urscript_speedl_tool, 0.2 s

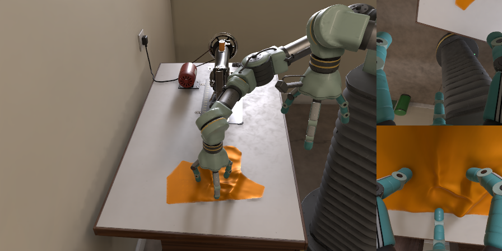R 34 814 769, 0 100 0, 92 0 -40, 90, tips 0 -53 147, 46 26 147, -46 26 147. L 269 505 657, 0 100 0, -62 0 79, 142, tips 0 82 147, 71 -41 147, -71 -41 147. Camera 829, -4 60 80, 100 6 0

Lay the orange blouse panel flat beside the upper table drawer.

speedl(in_tool([-0.032, 0.045, 0.000, -0.01, 0.00, 0.09]), a=5) # right
rq_move(93) # right
set_thumb([0.000, 0.000, 0.000]) # right
set_index([0.000, 0.000, 0.000]) # right
set_middle([0.000, 0.000, 0.000]) # right
speedl(in_tool([0.000, 0.000, 0.000, 0.00, 0.00, 0.00]), a=5) # left
rq_move(0) # left
set_thumb([0.000, 0.000, 0.000]) # left
set_index([0.000, 0.000, 0.000]) # left
set_middle([0.000, 0.000, 0.000]) # left
